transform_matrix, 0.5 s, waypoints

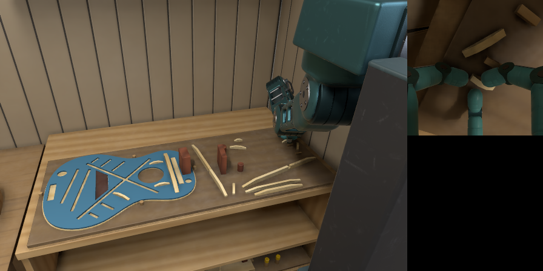R 563 -256 17, -12 0 -99, -2 100 0, 19, tips 0 -18 135, 15 9 135, -15 9 135. Base. Camera -330 361 665, 82 -24 -52, -28 -96 0
matrix: -0.992 -0.020 -0.124 0.563 -0.020 1.000 -0.001 -0.256 0.124 0.001 -0.992 0.017; gripper: 0.019; thumb: 0.000 -0.018 0.135; index: 0.015 0.009 0.135; middle: -0.015 0.009 0.135
base: 0.000 0.000 0.000

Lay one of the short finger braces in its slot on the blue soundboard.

matrix: -0.992 -0.020 -0.123 0.563 -0.020 1.000 -0.002 -0.256 0.123 0.001 -0.992 0.014; gripper: 0.013; thumb: 0.000 -0.013 0.137; index: 0.012 0.007 0.136; middle: -0.013 0.008 0.136
